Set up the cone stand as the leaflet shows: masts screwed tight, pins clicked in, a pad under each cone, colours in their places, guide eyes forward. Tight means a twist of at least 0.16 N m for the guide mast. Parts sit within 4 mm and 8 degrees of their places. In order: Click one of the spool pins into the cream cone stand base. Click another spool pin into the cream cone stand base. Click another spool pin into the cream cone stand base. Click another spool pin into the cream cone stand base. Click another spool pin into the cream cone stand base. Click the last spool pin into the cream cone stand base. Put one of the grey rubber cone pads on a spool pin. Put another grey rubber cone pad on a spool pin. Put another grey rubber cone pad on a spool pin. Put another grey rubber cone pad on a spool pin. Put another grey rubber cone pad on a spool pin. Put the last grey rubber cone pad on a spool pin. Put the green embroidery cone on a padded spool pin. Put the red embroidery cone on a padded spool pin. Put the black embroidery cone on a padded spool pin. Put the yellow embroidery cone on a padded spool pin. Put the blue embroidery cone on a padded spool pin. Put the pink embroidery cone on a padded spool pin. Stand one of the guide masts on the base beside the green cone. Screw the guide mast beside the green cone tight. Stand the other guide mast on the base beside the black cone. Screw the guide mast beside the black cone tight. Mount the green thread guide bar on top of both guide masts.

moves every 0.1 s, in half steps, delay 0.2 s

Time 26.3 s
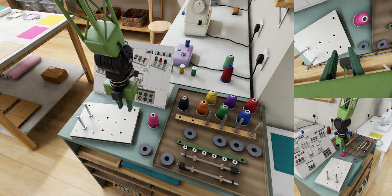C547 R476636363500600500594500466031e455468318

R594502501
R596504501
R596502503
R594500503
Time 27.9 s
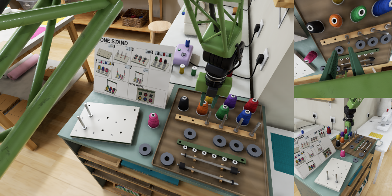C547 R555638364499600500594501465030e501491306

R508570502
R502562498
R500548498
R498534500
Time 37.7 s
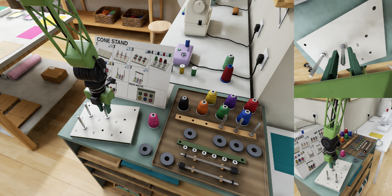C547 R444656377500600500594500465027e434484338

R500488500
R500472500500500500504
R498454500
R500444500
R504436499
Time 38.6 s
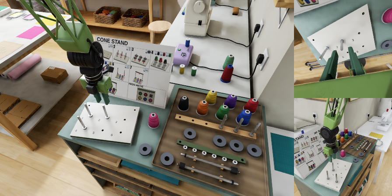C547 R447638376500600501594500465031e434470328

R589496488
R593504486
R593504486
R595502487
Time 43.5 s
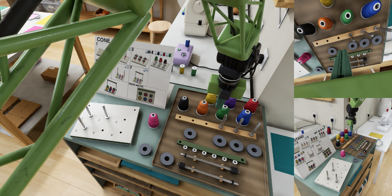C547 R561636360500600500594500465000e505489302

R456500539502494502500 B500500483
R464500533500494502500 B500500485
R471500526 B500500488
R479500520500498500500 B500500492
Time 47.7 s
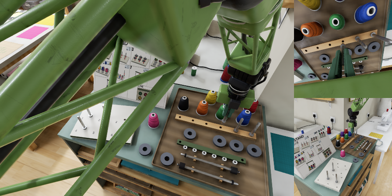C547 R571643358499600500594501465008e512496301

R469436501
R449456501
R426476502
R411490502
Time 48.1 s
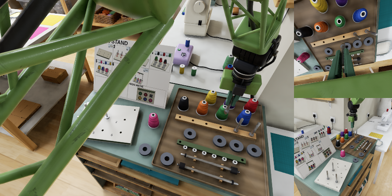C547 R567627358499600500594501465008e505485298

R405496501
R405498501
R407502501
R407504503
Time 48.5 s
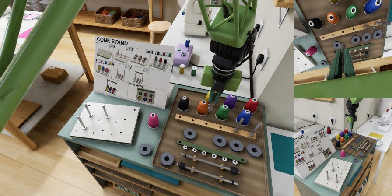C547 R548625359500600500594500465008e494476300

R407502501
R405500501
R405498501
R403498501
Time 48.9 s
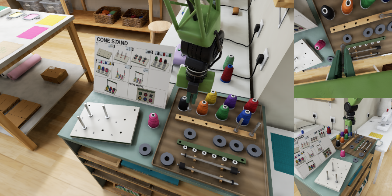C547 R526626359500600500594500465008e484470303

R403498501
R407498501
R407500501
R407504501
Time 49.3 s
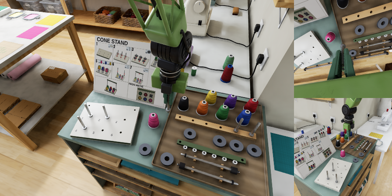C547 R506625359500600500594500465008e472465306

R409506502
R409504502
R409500502
R409500502
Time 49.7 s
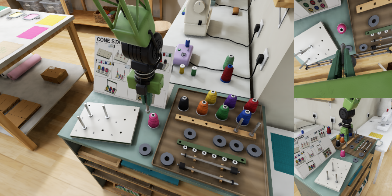C547 R488626360500600500594500465008e460462310

R409498502
R407498501
R406496499
R408498499
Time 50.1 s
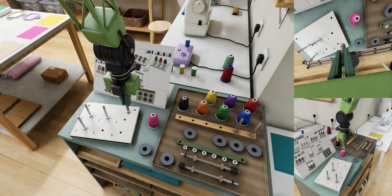C547 R466626360500600500594500465008e448459312

R410502498
R416508499
R434526499
R457546500
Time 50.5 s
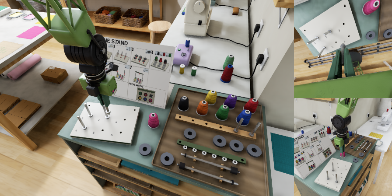C547 R449626360500600500594500465008e435457315

R479568501
R492578498
R498574498
R498562500
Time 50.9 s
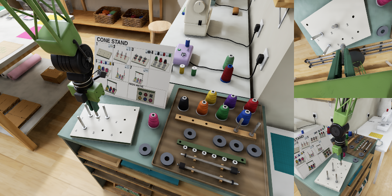C547 R441637360499600500594501465008e433467324

R498546500
R498532500
R498516498
R500504500
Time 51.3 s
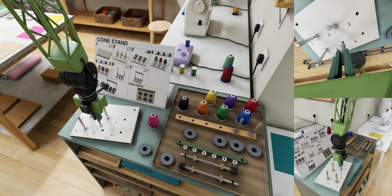C547 R441650360499600500594501465008e434475331

hold
hold
hold
R500504500
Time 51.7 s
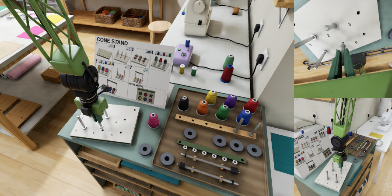C547 R441651360499600500594501465008e434476331

R498510500
R498512500
R500510500
R500510500
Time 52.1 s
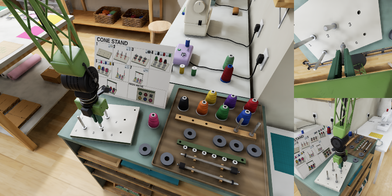C547 R440653360499600500594501465008e434477332

R500512500
R500512500
R500510500
R500512502
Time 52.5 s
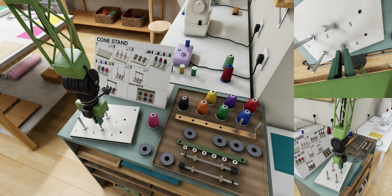C547 R441655359499600500594501465008e434479333

R500514502
R500514502
R500516500
R500518500
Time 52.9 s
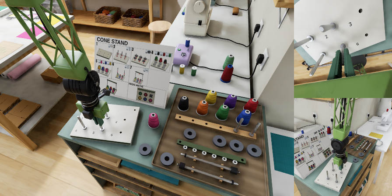C547 R441657359499600500594500465008e435480334

R500500500
hold
hold
hold
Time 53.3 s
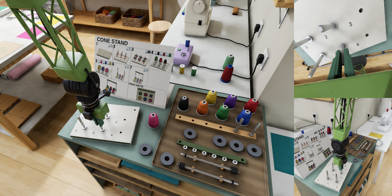C547 R441657359499600500594501465008e435481334

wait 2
R500500502
R500498502
R500496502
R500494502
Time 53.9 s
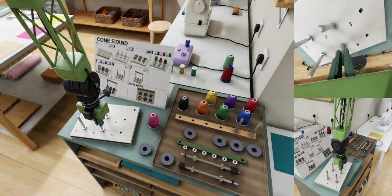C547 R441657359499600500594500465008e435481335

hold
hold
R500498500502500500518
R500500500
R500502500
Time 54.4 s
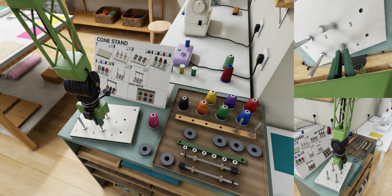C547 R441657359499600500594501465013e435481334

hold
hold
hold
hold
hold
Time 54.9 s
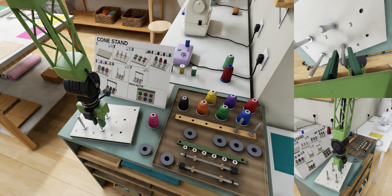C547 R441657359499600500594501465027e435481335

R500488500
R500474500500500500504
R500454500
R500440500500500498500
R504430499
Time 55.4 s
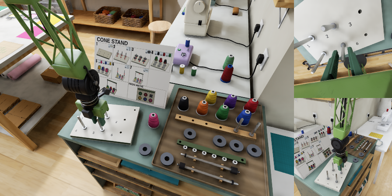C547 R441652360499600500594501465031e434476331

R513428499
R539446499
R564470496
R585488497
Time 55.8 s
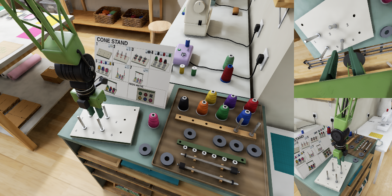C547 R444638359500600501594500465031e434465322

R593494497
R595498497
R595500495
R597500496
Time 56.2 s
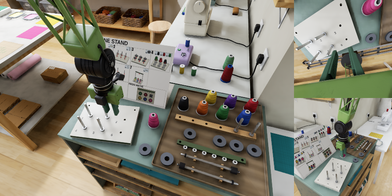C547 R466636358500600500594500465031e448465318

R597500496
R597502496
R597502496
R599500496
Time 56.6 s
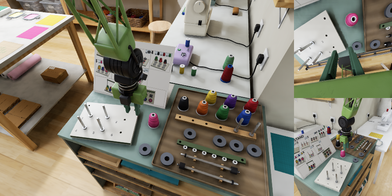C547 R487636357500600500594500465031e462467314

R597500496
R597502498
R599502498
R599502498
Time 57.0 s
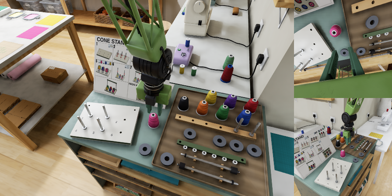C547 R505636357500600500594501465031e475471310

R597504496
R595504495
R597502496
R597500496
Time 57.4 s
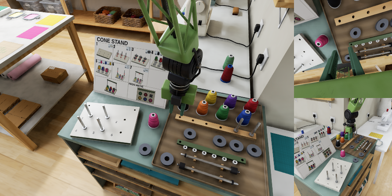C547 R526637356500600500594500465031e488476306

R597500496
R597500496
R596496493
R594498493
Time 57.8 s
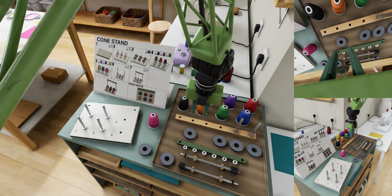C547 R547637355500600500594500465031e499482302

R596500493
R597500496
R595502499
R591508498
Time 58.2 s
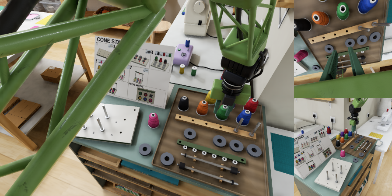C547 R570636354499600500594501465031e509489298

R580520498500500500497
R556542496
R529564498500500498497
R510570500
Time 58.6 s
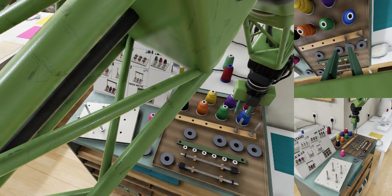C547 R584641353499600500594501465028e519500296

R502566500
R500552500
R500536502
R500518502
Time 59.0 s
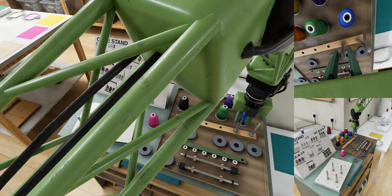C547 R585655353500600500594500465025e522510299

hold
hold
hold
R500500500500500500475
hold
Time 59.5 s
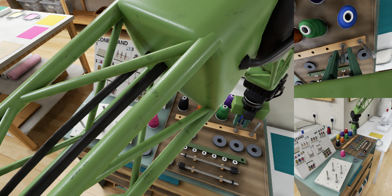C547 R585657353500600500594500465025e523512299

hold
hold
hold
hold
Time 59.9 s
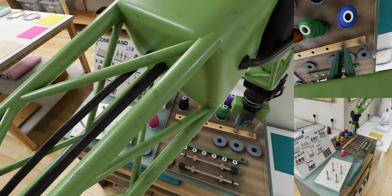C547 R585657353500600500594500465009e523512299

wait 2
R500488500
R500472500
R500456500
R500446500
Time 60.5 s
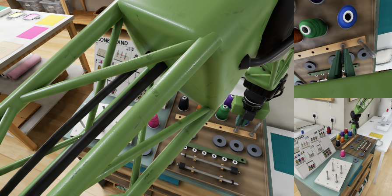C547 R585654353500600500594500465008e522510299

R500430500
R498416500
R496412499
R488420499
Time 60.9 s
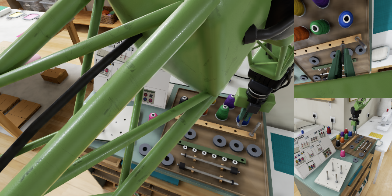C547 R585642353500600500594500465008e519500296

R469440503
R447462508
R427482514
R414494515
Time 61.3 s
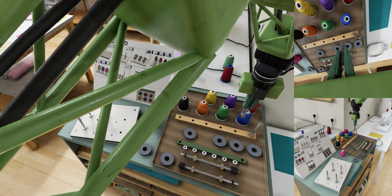C547 R581627353500600501594500465008e512489294

R408498516
R408498516
R408498516
R408500516
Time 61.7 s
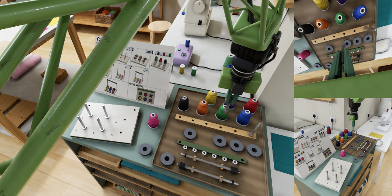C547 R562626357501600500594500465008e502481298

R408502518
R406504515
R406502515
R406500517
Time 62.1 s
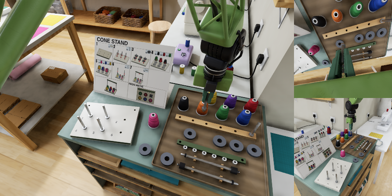C547 R543626360500600500594500465008e491475302

R406500515
R409500514
R409498514
R408498516
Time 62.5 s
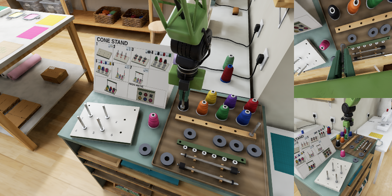C547 R522626364500600500594500465008e480470307

R406500515
R407500514
R407498514
R406500515
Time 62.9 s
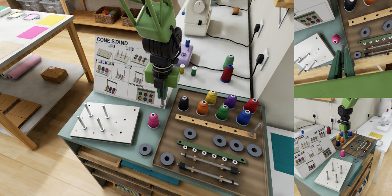C547 R503626367500600500594500465008e468467311

R406500515
R407500514
R409500514
R415508513
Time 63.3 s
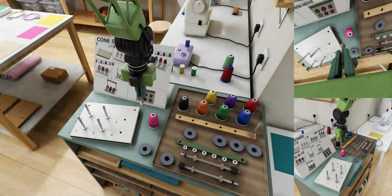C547 R483626370500600500594500465008e455464315

R434528512
R453548508
R476568505
R492576500
